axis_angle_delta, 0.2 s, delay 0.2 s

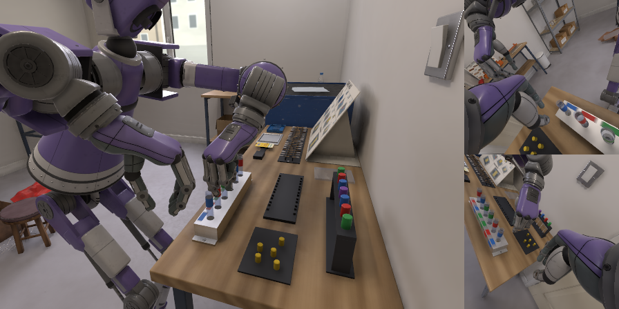R 376 -286 984, 0 0 -100, 87 50 0, 19, tips 15 30 125, 21 64 125, 4 64 125, -12 64 122. L 413 -130 929, 0 -1 -100, 46 89 -1, 8, tips 15 -30 125, 15 -64 125, 6 -43 69, -10 -41 61. Base. Camera 588 -564 1190, -31 88 -37, 95 32 -2

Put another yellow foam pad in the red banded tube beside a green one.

right position: 0.0 0.0 0.0; rotation: 0.88 0.44 0.20 0.1; gripper: 1.9; thumb: 0.0 0.0 0.0; index: 0.0 0.0 0.0; middle: 0.0 0.0 0.0; ring: 0.0 0.0 0.0
left position: 7.9 -2.1 -4.5; rotation: 0.14 0.03 -0.99 2.2; gripper: 0.8; thumb: 0.0 0.0 0.0; index: 0.0 0.1 0.0; middle: 0.0 0.0 0.3; ring: 0.0 0.1 0.4
base: 0.0 0.0 0.0
